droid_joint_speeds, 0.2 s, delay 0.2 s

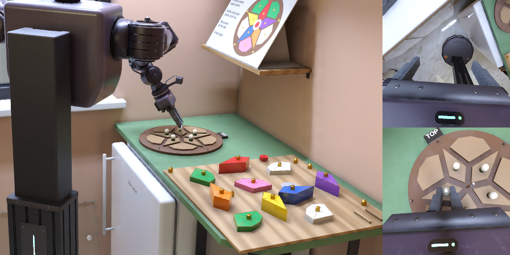R joints 84 -7 -130 36 -81 0 37, 612 -177 58, 11 -53 -84, -98 -19 0, 15. L joints -8 139 43 124 -77 54 154, 358 218 415, 0 0 -100, 0 -100 0, 110. Torso joints 840. Base. Camera -1447 -763 755, 92 24 -32, 27 -96 5

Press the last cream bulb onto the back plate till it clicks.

[-0.07, -0.06, -0.04, -0.15, 0.03, 0.03, -0.06, 1.00, 0.00, 0.00, 0.00, 0.00, 0.00, 0.00, 0.00, 0.00, 0.000, 0.000, 0.000, 0.00]
